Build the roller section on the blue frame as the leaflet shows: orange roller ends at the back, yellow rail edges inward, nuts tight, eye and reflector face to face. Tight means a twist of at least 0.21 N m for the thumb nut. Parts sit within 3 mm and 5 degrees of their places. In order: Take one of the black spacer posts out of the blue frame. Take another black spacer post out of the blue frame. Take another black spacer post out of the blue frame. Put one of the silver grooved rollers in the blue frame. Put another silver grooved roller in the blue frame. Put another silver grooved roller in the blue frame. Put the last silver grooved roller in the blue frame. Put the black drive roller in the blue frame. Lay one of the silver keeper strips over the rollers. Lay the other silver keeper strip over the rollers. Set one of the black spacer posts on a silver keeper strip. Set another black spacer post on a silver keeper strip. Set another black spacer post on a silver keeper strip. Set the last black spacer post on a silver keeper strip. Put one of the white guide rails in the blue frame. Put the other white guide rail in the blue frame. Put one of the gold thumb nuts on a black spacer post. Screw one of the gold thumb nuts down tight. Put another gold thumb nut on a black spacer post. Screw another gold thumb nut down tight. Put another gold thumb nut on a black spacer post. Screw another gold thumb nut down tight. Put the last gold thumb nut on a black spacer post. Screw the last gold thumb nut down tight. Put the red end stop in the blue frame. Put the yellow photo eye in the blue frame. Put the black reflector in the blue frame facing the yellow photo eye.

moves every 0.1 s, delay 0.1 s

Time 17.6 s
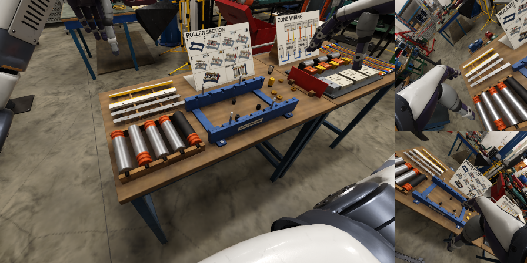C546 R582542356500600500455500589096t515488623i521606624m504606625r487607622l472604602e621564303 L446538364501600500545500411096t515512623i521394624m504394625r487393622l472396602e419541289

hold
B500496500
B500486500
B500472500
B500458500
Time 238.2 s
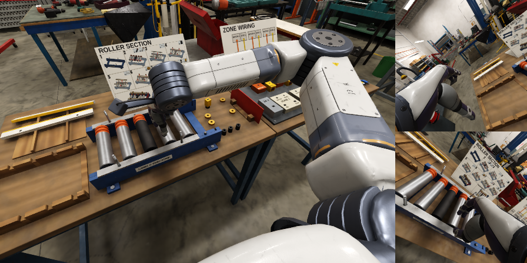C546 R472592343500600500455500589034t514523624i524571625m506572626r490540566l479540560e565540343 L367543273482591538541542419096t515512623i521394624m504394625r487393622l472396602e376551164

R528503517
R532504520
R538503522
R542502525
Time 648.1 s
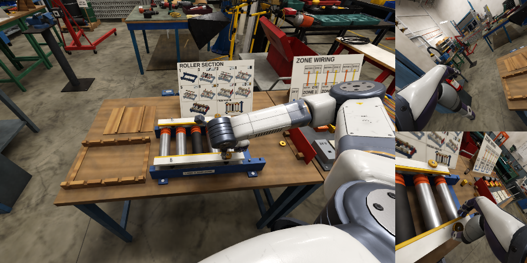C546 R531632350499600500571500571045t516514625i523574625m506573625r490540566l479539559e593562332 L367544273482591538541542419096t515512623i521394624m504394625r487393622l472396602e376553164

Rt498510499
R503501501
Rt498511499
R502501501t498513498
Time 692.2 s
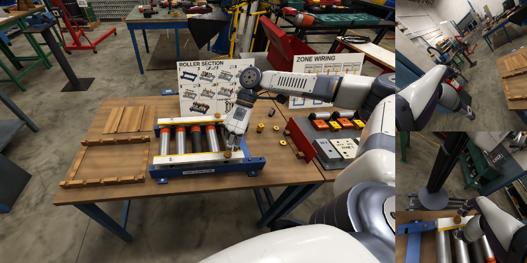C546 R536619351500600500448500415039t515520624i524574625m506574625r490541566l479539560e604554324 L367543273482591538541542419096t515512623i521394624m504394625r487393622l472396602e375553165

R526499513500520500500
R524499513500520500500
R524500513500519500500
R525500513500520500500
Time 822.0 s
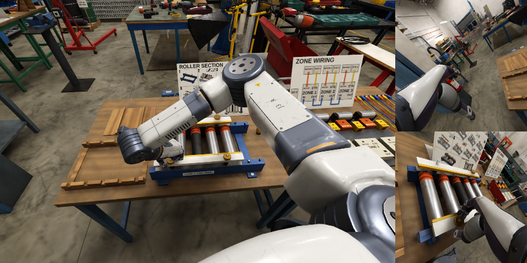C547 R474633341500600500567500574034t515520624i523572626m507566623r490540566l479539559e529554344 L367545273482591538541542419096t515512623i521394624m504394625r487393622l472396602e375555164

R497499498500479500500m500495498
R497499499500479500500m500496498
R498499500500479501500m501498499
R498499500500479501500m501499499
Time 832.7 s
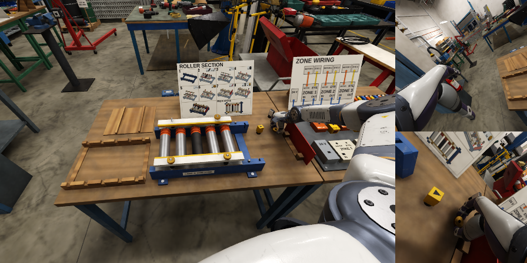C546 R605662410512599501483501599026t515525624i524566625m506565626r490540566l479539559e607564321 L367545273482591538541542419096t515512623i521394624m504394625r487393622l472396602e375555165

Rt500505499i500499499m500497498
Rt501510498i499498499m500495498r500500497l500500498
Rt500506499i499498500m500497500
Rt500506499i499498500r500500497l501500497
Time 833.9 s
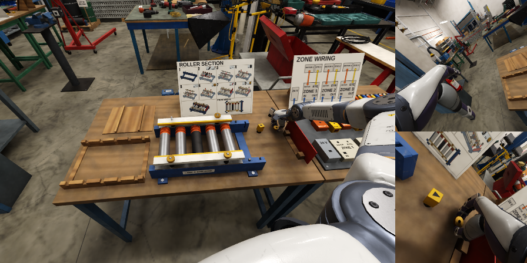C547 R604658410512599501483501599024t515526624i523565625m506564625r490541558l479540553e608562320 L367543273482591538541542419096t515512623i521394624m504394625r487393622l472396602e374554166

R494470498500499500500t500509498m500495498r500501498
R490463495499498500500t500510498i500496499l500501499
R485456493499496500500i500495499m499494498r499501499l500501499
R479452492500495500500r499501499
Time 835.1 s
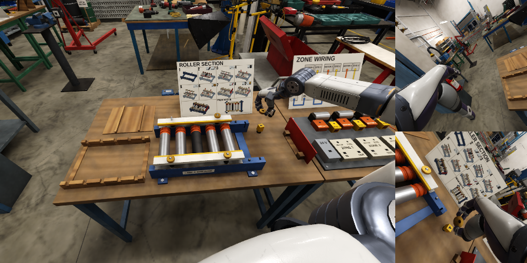C546 R573621399511599504455501589023t515527624i524565625m506564625r490542556l478541551e620554306 L367543273482591538541542419096t515512623i521394624m504394625r487393622l472396602e374554166

R443495495499483501500e485494521
R442498498500482500500 Le500500500
R443500499500482500500e477494528
R446502500500482500500t500506498i499497499m501496498r500501500 Le499502501
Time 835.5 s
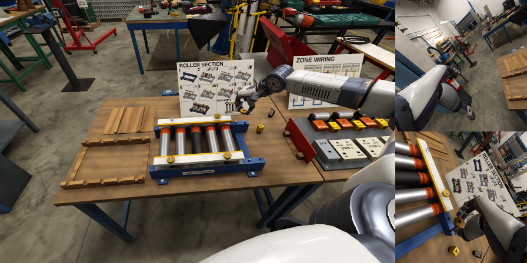C546 R551619397509599506435501576023t515527624i524565625m506564625r490542556l478541551e614553314 L367543273482591538541542419096t515512623i521394624m504394625r487393622l472396602e374554166

R444500501500482501500e472493528
R443502500500482501500t500506499 Le499503502
R441498499500482501500t500508499e466494528
R443501498500482500500
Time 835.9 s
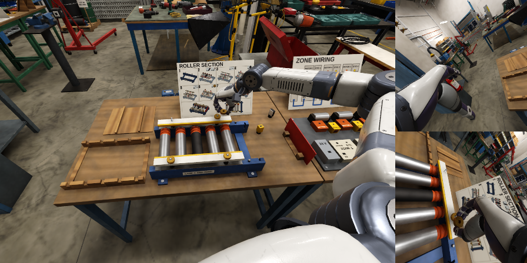C546 R525619397506599508417501556024t515525624i523565625m507564625r490543556l478542551e603552325 L367544273482591538541542419096t515512623i521394624m504394625r487393622l472396602e374554165

R442498499500482500500t500510498
R445502499500482500500i500496500m499495499
R446500501500482500500t500511497i500496499e459504522
R448499502500482500500m500494498 Le499503502
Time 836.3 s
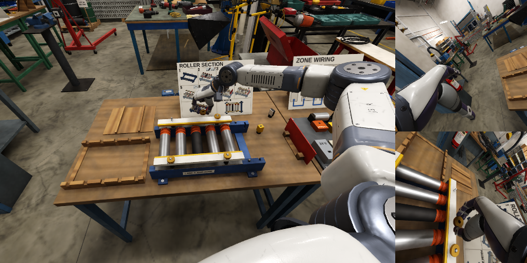C546 R503620396505599509406501533024t515526624i524566625m506565625r490543556l478542551e588553336 L367544273482591538541542419096t515512623i521394624m504394625r487393622l472396602e375555165

R447497504500482501500
R447499505500483501500e451508516
R452502505501486501500
R460506503501489500500
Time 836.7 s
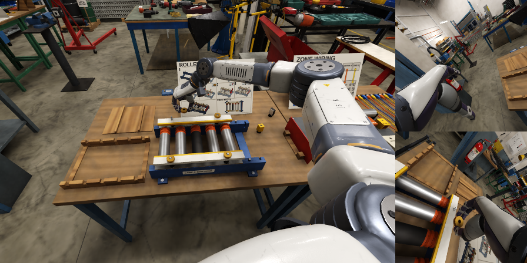C547 R482618398502600510400501510023t515527624i524565625m507564625r490543556l478542551e570554343 L367542273482591538541542419096t515512623i521394624m504394625r487393622l472396602e374554166

R471510502500493500500
R479512502
R488511501501499500500
R493507501
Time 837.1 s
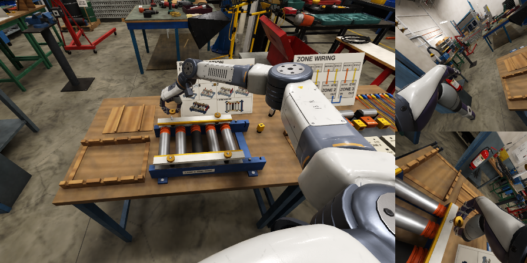C546 R471622399501600510400501501023t515527624i524565625m507564625r490543556l478542551e556558345 L367542273482591538541542419096t515512623i521394624m504394625r487393622l472396602e374554166

hold
R499501500
hold
Rt501510498
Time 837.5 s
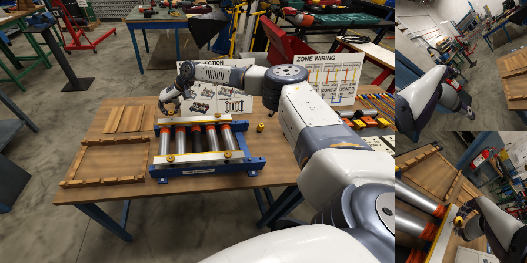C546 R469623399501599511400501501023t515527624i524565625m507564625r490543556l478542551e554559345 L367542273482591538541542419096t515512623i521394624m504394625r487393622l472396602e374554166

hold
hold
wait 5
R500501499
R500502498
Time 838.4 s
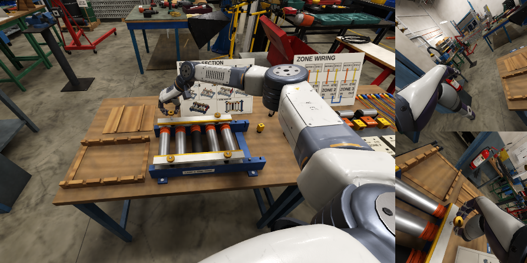C546 R470623399501599511400501501023t515526624i524565625m507564625r490543556l478542551e554559345 L367542273482591538541542419096t515512623i521394624m504394625r487393622l472396602e374554166

R500503497
R500504498
R500504499
R500503500
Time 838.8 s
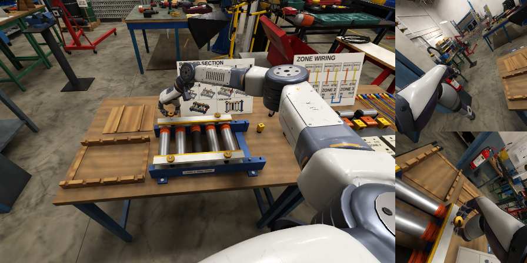C546 R470624398501599511400501501023t515526624i524565625m507564625r490543556l478542551e555560345 L367542273482591538541542419096t515512623i521394624m504394625r487393622l472396602e374554166

R500503500
hold
R500502499
hold
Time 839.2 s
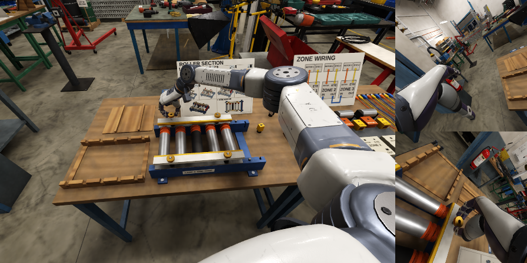C547 R470626398501599511400501501023t515526624i524565625m507564625r490543556l478542551e555560345 L367542273482591538541542419096t515512623i521394624m504394625r487393622l472396602e374554166

hold
hold
Rt502510498m499494498
R500500500499500500500
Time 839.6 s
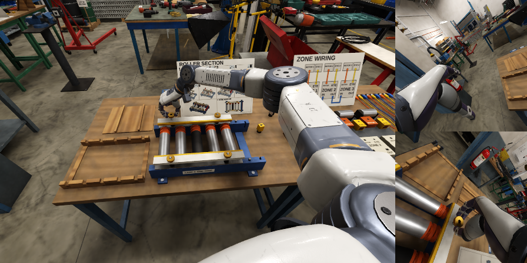C546 R469626398501599511400501501023t515526624i524565625m507564625r490543556l478542551e555560345 L367542273482591538541542419096t515512623i521394624m504394625r487393622l472396602e374554166

hold
hold
hold
hold
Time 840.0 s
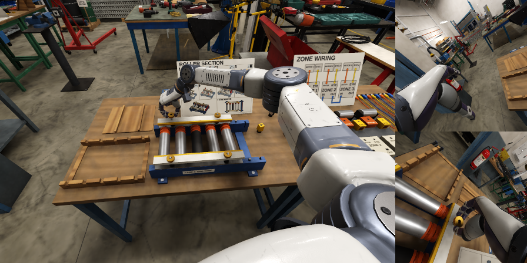C547 R469626398501599510400501501023t516526624i524565625m506564625r490543556l478542551e555561345 L367542273482591538541542419096t515512623i521394624m504394625r487393622l472396602e374554166

R500501500
R500503500
R500504500
R501504500499500500500
R501504500497500500500
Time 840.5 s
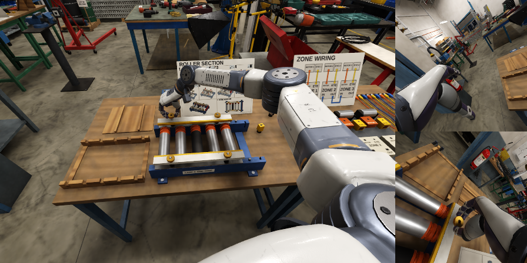C547 R470627398501599510400501501023t516526624i524565625m506564625r490543556l478542551e554561345 L367542273482591538541542419096t515512623i521394624m504394625r487393622l472396602e374554166

R500504500496500501500t500510498
R500503500495500501500
R500503500494500500500
R500502501495500500500
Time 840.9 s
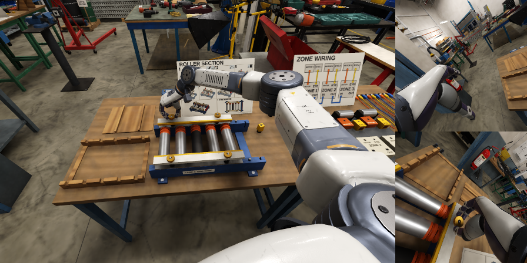C547 R470628398500600506400500501023t516526624i524565625m506564625r490543556l478542551e553563345 L367542273482591538541542419096t515512623i521394624m504394625r487393622l472396602e374554166

R499502500497500500500
hold
hold
hold
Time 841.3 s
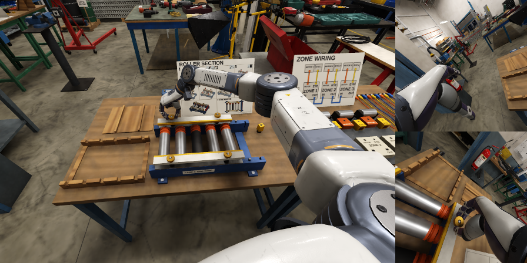C546 R469629398500600501400500501023t515526624i524565625m506564625r490543556l478542551e550564345 L367542273482591538541542419096t515512623i521394624m504394625r487393622l472396602e374554166

R500500500
hold
R500501500499504500500t501512497i499495499m500493497
R500501500499511500500t501513496e508492500
R500501500500522500500
R500501500501531500500
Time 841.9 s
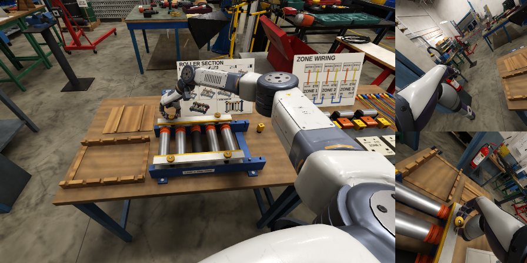C546 R469629398500600500400500504023t515526624i524565625m506564625r490543556l478542551e551563345 L367542273482591538541542419096t515512623i521394624m504394625r487393622l472396602e374554166

R501500500500535500500e510468501
R501500500500533501500t501513497 Le501498499
R501500500500530501500
R501501499500529500500
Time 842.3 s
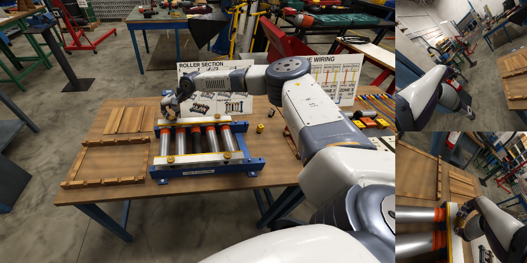C546 R470631398500600500412500548023t515527624i524565625m506564625r490543556l478542551e555554346 L367544273482591538541542419096t515512623i521394624m504394625r487393622l472396602e374555166

R500501499499531499500e491488500
R500501499499534499500e495506501
R500501500500536500500e497517501
R500501500500541500500
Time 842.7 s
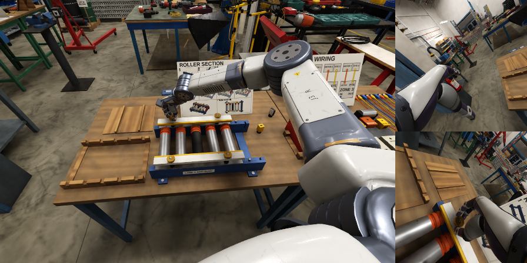C547 R470630398500600500439501579023t514528624i524565625m506565625r490543556l478542551e553548346 L367543273482591538541542419096t515512623i521394624m504394625r487393622l472396602e374555166

R500501499500548500500
R499501499500553499500
R499501500500555499500t502511497i499493498e453506497
R499500500500556499500
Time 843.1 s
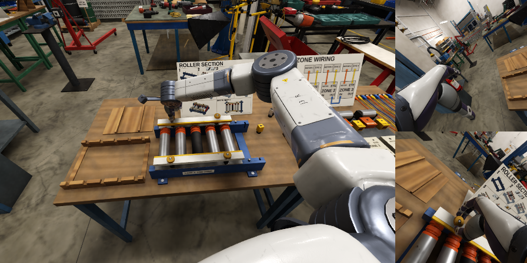C546 R469630398499600500496500600023t514528624i524566625m506565625r490543556l478542551e545552346 L367543273482591538541542419096t515512623i521394624m504394625r487393622l472396602e374555166

R500500500500556500500
R499500499499551500500
R499501499499545499500
R499501499499536499500
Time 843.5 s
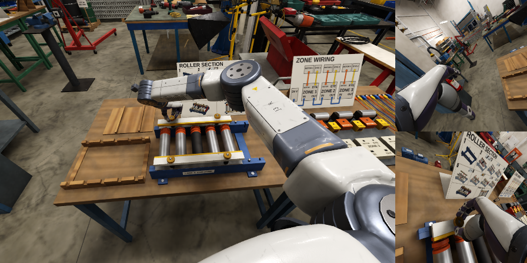C546 R470630399499600501557500582023t514526624i524564625m506564625r490543556l478542551e525558343 L367544273482591538541542419096t515512623i521394624m504394625r487393622l472396602e374555166

R499501499499527500500
R500501499499517500500t504513497i498495499
hold
hold
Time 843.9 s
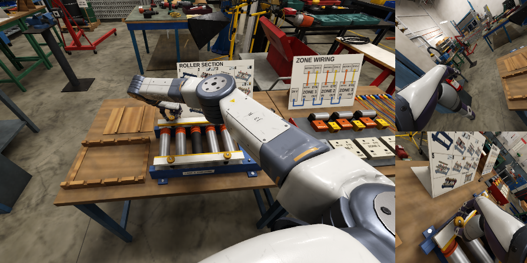C546 R470630399500600501587500549023t514527624i524564625m506564625r490543556l478542551e512563338 L367544273482591538541542419096t515512623i521394624m504394625r487393622l472396602e374555166

hold
Rt502509498i500496499m500495499
Rt500503500i500499500m500499500
Rt499499500i500501500m500501500
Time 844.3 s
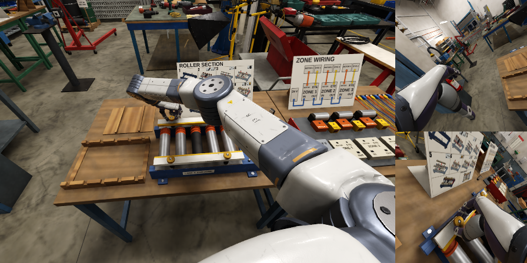C546 R470631399500600500589500545023t515527624i523565625m505564625r490543556l478542551e511563337 L367544273482591538541542419096t515512623i521394624m504394625r487393622l472396602e374555166

Rt500497500i499503500m500503500
Rt500495500i500506500m500507500
Rt500493500i500508500m500509500r500500503l501498503
Rt500496500i500506500m501506500r500499504l500498505
Ri500502500r500498507l500499504
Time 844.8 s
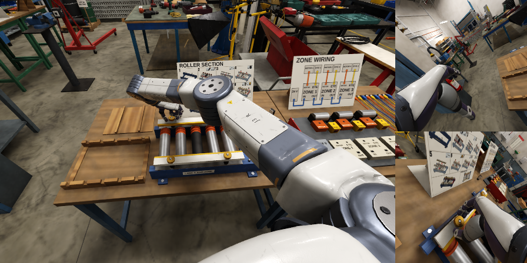C547 R470631398500600500589500545037t515520624i524573625m505573625r490543558l479540552e511563337 L367544273482591538541542419096t515512623i521394624m504394625r487393622l472396602e374555166

R500499500500499500500l500500502
R500500500500492500500r500500503l500500502e511492506
R501500500500483500500r500500502
R502500500500473500500r500499503
